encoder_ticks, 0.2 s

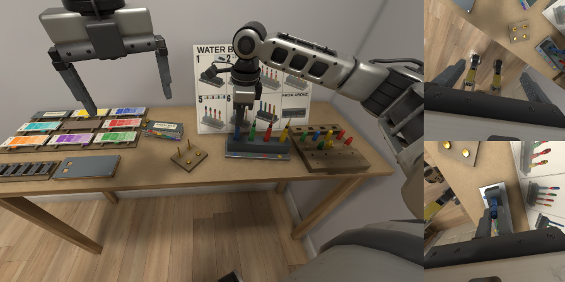R joints 75 54 -68 101 83 -101 -17, 452 -271 130, 0 0 -100, 87 -49 0, 13. L joints 109 10 -80 84 108 -105 79, 403 -15 292, 0 0 -100, 0 -100 0, 110. Torso joints 371. Camera 114 -33 447, 65 -29 -71, -41 -91 0
2905,2667,1274,3193,2997,898,1856,13,3284,2158,1141,3009,3272,859,2944,110,371

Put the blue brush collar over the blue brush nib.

2897,2667,1271,3193,2991,905,1855,0,3284,2158,1140,3009,3271,859,2944,110,371
